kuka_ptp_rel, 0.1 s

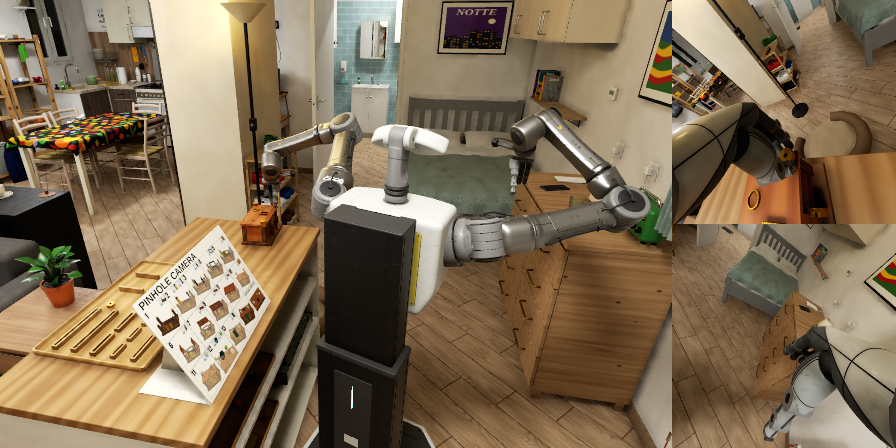R joints 76 71 -30 111 -102 102 -129, 546 -238 327, 0 0 -100, 100 0 0, 104, tips 9 -10 133, 25 112 135, 7 113 135, -11 113 131. L joints 109 37 120 99 -72 -56 -81, 416 695 118, -1 0 -100, -71 -70 1, 16, tips 16 -35 134, 26 -67 136, 7 -67 135, -11 -47 60. Torso joints 696. Base. Camera -930 -368 808, 79 44 -42, 49 -87 0

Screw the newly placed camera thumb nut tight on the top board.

L: PTP_REL {A1 -0.66, A2 2.93, A3 0.48, A4 -3.76, A5 -2.59, A6 -5.84, A7 -6.83}
L: GRIP(0.8)
